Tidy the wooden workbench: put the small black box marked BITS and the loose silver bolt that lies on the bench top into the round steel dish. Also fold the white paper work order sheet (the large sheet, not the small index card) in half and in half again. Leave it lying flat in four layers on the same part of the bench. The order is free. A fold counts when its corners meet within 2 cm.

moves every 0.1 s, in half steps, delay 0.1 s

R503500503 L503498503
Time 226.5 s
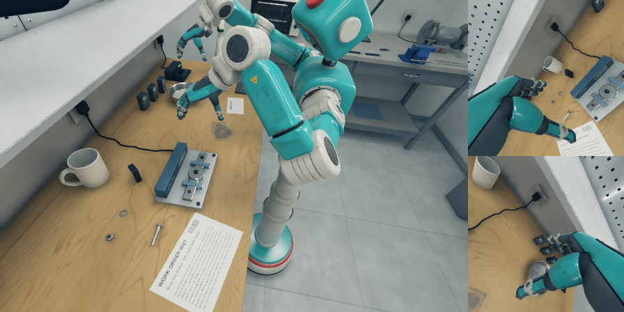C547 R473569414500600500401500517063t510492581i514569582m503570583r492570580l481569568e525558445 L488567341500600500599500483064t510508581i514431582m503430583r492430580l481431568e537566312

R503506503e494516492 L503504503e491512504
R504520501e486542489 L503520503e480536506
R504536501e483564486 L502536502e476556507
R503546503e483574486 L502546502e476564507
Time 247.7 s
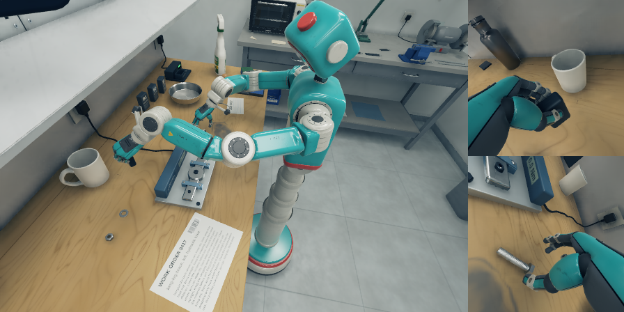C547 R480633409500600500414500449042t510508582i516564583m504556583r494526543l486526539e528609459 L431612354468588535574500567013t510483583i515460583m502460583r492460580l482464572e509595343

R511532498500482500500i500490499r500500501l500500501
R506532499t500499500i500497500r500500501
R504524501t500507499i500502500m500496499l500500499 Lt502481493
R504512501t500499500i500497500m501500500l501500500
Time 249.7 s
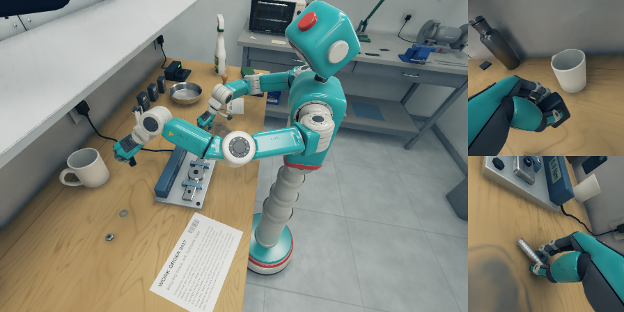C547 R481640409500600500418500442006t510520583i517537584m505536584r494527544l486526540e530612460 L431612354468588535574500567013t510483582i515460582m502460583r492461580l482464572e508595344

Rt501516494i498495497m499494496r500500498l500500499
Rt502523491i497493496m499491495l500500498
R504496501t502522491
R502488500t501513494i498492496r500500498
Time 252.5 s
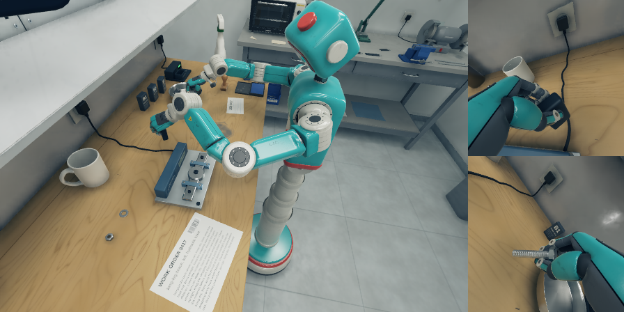C547 R463621446477596486403476495000t511530580i515535582m505532582r493528537l486527534e537606472 L450613386484588545595501532013t510483583i512460582m503460583r492461579l482464572e510601341

R470502579489532512500l500500499 L544514569500524500500
R470506575489530512500t500508497i499494498m499496498 L542518569500522500500
R471510573490528510500 L540520567500522500500
R474514570492524508500t501509496i498493497m500496498 L539522562500520500500e495510530
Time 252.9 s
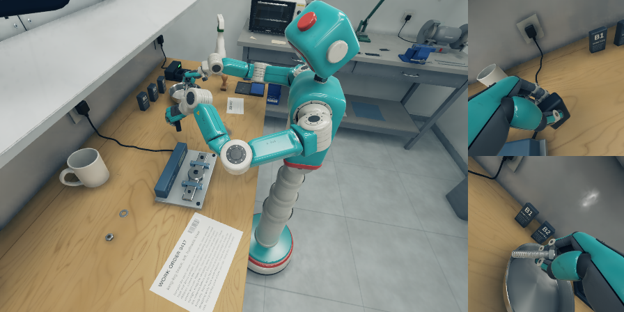C547 R455623465464592484408468522000t510531580i516535583m503530581r493529537l485527533e537607472 L459617403493588547599501513013t510483583i512460582m503460583r492461579l482464572e509605347

R477522563494522509500t502510495 L532532550502516500500e499512524
R480532551494518507500t502511495i498492497m500496498 L523540536502510500500
R487542530497510503500 L514544518500506500500
R494546509500504502500t501511494 L507544504
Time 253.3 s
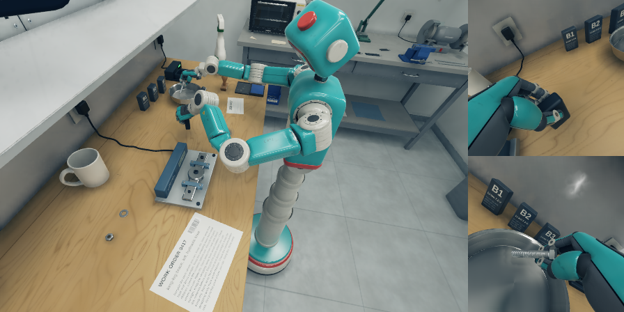C547 R449630476458590485413465534000t511532580i517534583m503529580r493529537l485527533e534607468 L464625412497588548600501504013t510483583i512460582m503460583r492461579l482464572e510609350

R500538498t502511494i496492496 L503534497
R505524495t501508496i497494497 L503524497t500486496i502509497m500503499r500501500
Rt501501500i500499500m501500500 L503510497t500496499i501503499m500501499r500501500
Rt501497501i502501500m500502500 Lt500501500i499499500m500499500r500499500l500499500
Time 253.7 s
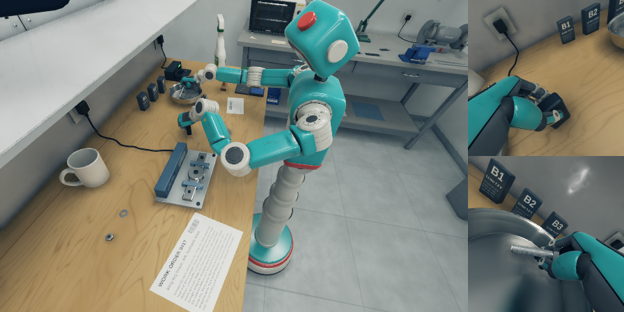C547 R449636476458589485413465535000t510534579i515534582m503528580r493529537l485527533e532609466 L464631412497588548600501504014t510484583i513460582m502460583r492461580l482464572e511611350

R507498495t500495501i502504500m499504500 Lt500503500i499496500m500496500r500496500l500496500
Rt499492501i501506500m498507501 Lt500504500i499494500m500493500r500494500l500493500
Rt499482502i500513500m498517503r500500502l500500502 Lt500514499i500483500m500484500r500484501l500482501
Ri500511500m499516503r500499504l501498503 Lt500510499i501487500
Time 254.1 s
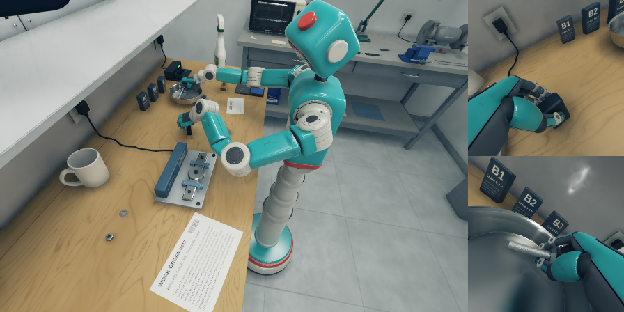C547 R449636476458589485413465535002t510526581i518541583m501536581r493529537l485527534e532609466 L464631412497588548600501504027t510489583i512453583m502453583r492454580l482456573e511612350

Ri498508500m501512502r501497504l501499504 Lt500507499r500489500l499486499
Rt500490501m502506500r500499504l500499502 Lt500501500i502497500l501494498
Rt499490502m502503500l500500501 Li501499500r500498500
Rt499489502m502502500r500500502l500500501 Lr500499500
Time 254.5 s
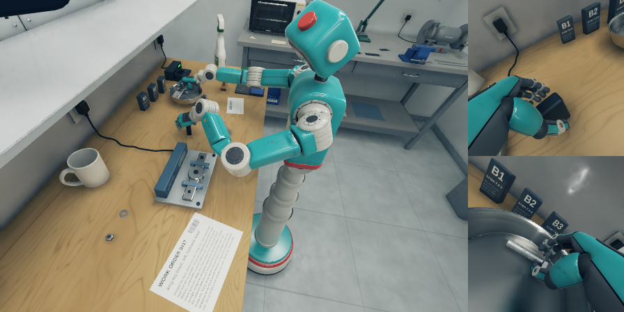C547 R449636476458589485413465535019t511519581i516548583m502548583r493527542l486526537e532609466 L464631412497588548600501504043t510496582i513443583m502443583r492444580l482443572e511612350

Rt499489502 Ll500499500
R507496495t499488501 L502494498t500499500
R509480496t498487501l500500501 L502468498
R510464492 L506444493t500501500i500499500m500499500r500499500l500499500
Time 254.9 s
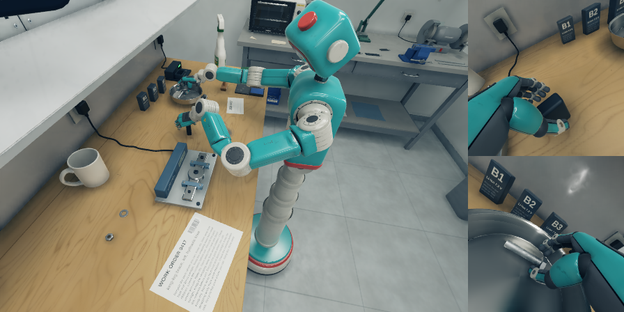C547 R449634476458590485413465535029t510510582i516549583m504549583r494526543l486526538e533609466 L464628412497588548600501504043t510495582i513443583m502443583r492443580l482441572e510610350

R511452480501496496500t499498500l500500501 L515438471497502503500t500501500
R512448464504494493500t501504500i500499500m500499500 L524446442494504507500t500503500i500497500m500497500r500497500l500498499
R514450446507490489500t501513499i499496500m500496499 L531458417492506508500m500498500
R515458434509488488500t501503500i500501500m500501500 L537470402491508510500t500504500i500496500m500496500r500496500l500497499
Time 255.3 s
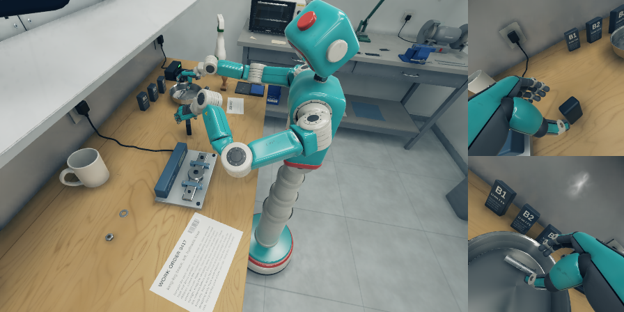C547 R451624470463592485410469530028t510510582i516548583m504548583r494526543l486526539e534606469 L467617402495589545600505502047t509497582i513441583m502441583r492441580l482441572e511606341

R517472424509486486500i500503500m500503500 L539482394489508512500e541484409
R518482420507486485500t500495500i500506500m500506500e484488488 L535490393487510513500t500504500i500496500m500496500r500496500l499495498e556480406
R519488418507488485500m500504500e483488484 L533494393487510513500
R519490418507488487500t500496500i500505500m500504500 L533496393486510515500t500503500i500496500m500496500r500496500l500496498
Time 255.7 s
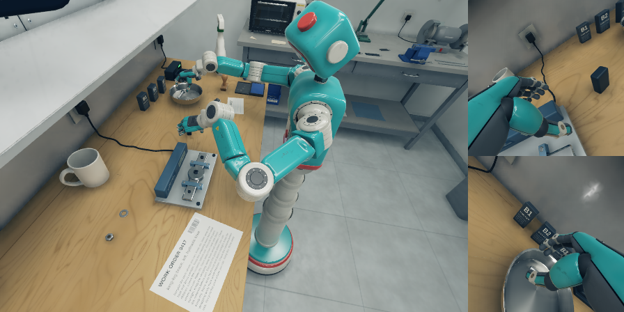C547 R454620454474596488405477520032t510510582i516552583m504552582r494526543l486526539e532604467 L474615379489592538599514494055t509502582i514437583m502437583r492437580l482437571e523602321

R521492419507488487500i500503500 L535498393488508516500
R520490421507488485500t500496500i500504500m500504500 L535498393487508513500t500504500i500497500m500496500r500496500l500496498
R520492421507488485500 L534498395487508513500
R518492422507486485500t500497500i500503500m500503500 L532500395487510513500t501504499i500497499m500496500r500496500l500496498
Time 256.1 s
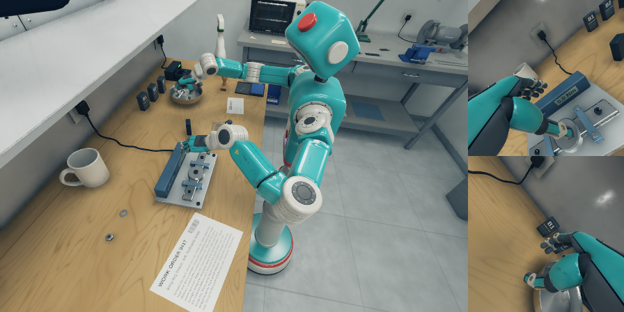C547 R458619437485599492402486510040t510506582i516556583m504556582r494526543l486526539e527602462 L481615357482594530596523486063t509506582i514433583m502433583r492433580l482434569e545592307

R519496424507488487500m500502500 L534502395487510513500
R519500426507488489500 L538504396487510513500l500498499e584442499
R518506430507490489500 L542508397489508514500i500499500e575468505
R517510434507492489500 L544510397489506512500e567504503
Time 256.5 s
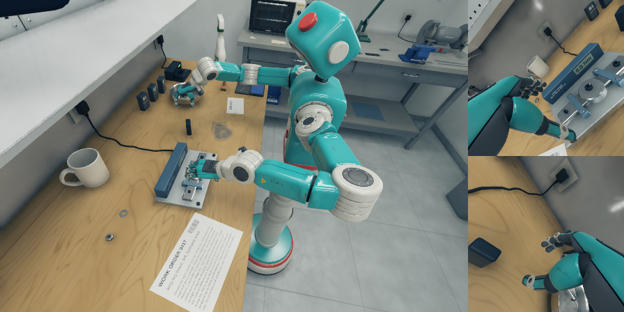C547 R461619421494600497400494501043t510504582i516557583m504558582r494526543l486526539e523600453 L488616334475594524592531477064t510508581i514430582m502430583r491430580l482431568e564579306

R517510436504492491500 L546516400489504512500
R515510442504492493500 L549520402491506510500
R510506465 L551524405491508510500
R507502489500498498500 L550522407490510510500
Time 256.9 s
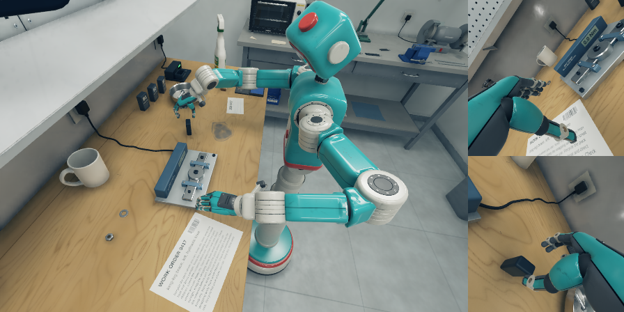C547 R464621409500600500400500496043t510504582i516558583m504558582r494526543l486526539e521600446 L498620313468593519589536472064t510508581i514430582m502430583r491430580l482431568e577588307

L550522407490508510500
L546520416492506508500
L528512449495504505500
hold
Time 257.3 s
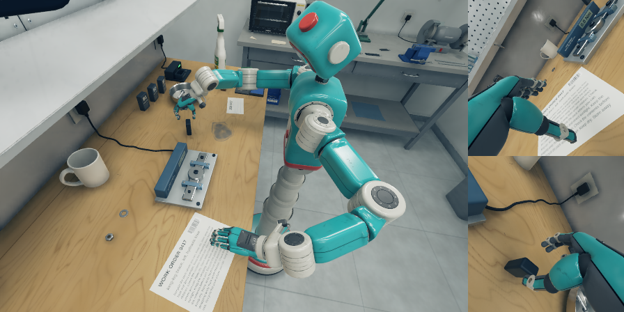C547 R464621409500600500400500496043t510504582i516558583m504558582r494526543l486526539e521600446 L506624296463592516585540467064t510508581i514430582m502430583r491430580l482431568e580596308

L504500501
hold
R503498503
hold
L500498500
